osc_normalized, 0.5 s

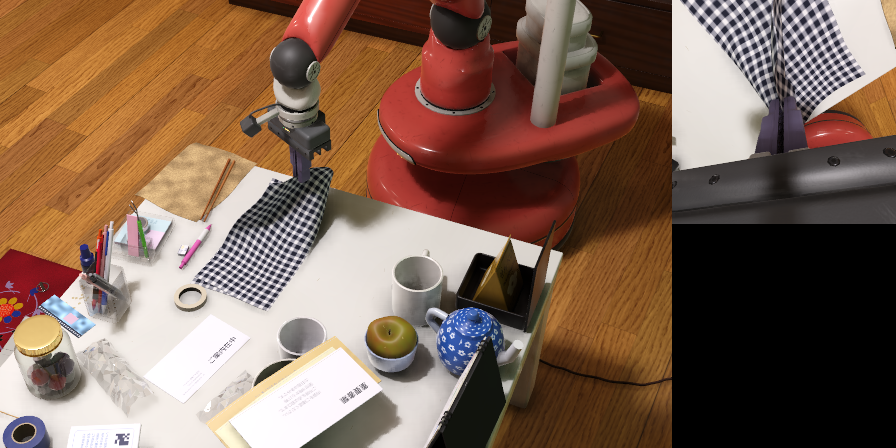R 483 258 112, 0 0 -100, 33 -94 0, 3. Camera 847 1452 1188, -24 -68 -69, -93 36 -2

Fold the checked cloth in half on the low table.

[0.038, -0.066, -0.040, -0.111, -0.005, -0.098, 0.90]
